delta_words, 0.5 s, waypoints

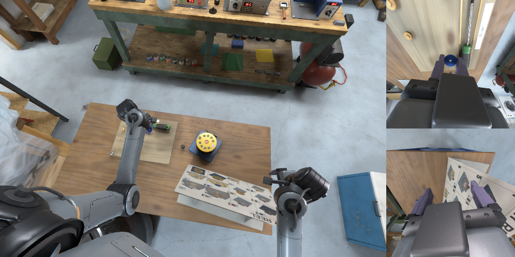R 330 713 39, 0 100 0, 5 0 -100, 94. L -231 825 331, 19 98 -3, 39 -4 92, 30. Base. Camera 912, 0 93 38, 100 0 0

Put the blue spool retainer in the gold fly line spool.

R right 0 L right 183 up 28 near 38 tipaway 3 cw 16 tipleft 7 close 30
